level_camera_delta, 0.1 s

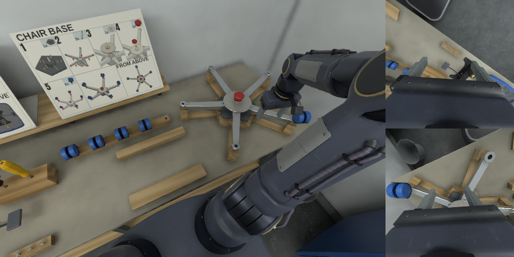R 291 522 420, 0 100 5, -99 1 -15, 72. L -493 424 -22, 0 100 0, -58 0 -81, 110. Base. Camera 1508, 0 82 57, 100 0 0

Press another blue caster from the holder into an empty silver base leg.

R427500501499495500500 L500500500500500500500 B500500500
